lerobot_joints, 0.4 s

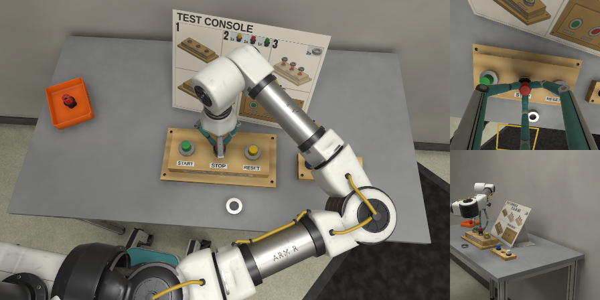R joints 97 64 -76 117 -84 103 -21, 435 -238 97, 0 0 -100, -27 -96 0, 19, tips 0 -16 199, 14 8 199, -14 8 199. Torso joints 255. Base. Camera 116 -313 871, 37 7 -93, 17 -98 0
{"j1.pos": 96.9, "j2.pos": 63.7, "j3.pos": -75.5, "j4.pos": 116.7, "j5.pos": -83.6, "j6.pos": 102.9, "j7.pos": -20.5, "grip.pos": 11, "thumb_x.pos": 0.0, "thumb_y.pos": -15.7, "thumb_z.pos": 198.8, "index_x.pos": 13.8, "index_y.pos": 8.0, "index_z.pos": 199.2, "middle_x.pos": -13.8, "middle_y.pos": 8.4, "middle_z.pos": 198.9, "t1.pos": 254.5, "forward.pos": 0.0, "left.pos": 0.0, "turn_left.pos": 0.0}

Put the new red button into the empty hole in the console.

{"j1.pos": 95.6, "j2.pos": 64.1, "j3.pos": -76.0, "j4.pos": 117.2, "j5.pos": -84.8, "j6.pos": 101.7, "j7.pos": -20.7, "grip.pos": 2, "thumb_x.pos": 0.0, "thumb_y.pos": -3.8, "thumb_z.pos": 195.3, "index_x.pos": -3.4, "index_y.pos": -1.2, "index_z.pos": 193.0, "middle_x.pos": 3.7, "middle_y.pos": -0.9, "middle_z.pos": 191.9, "t1.pos": 254.5, "forward.pos": 0.0, "left.pos": 0.0, "turn_left.pos": 0.0}
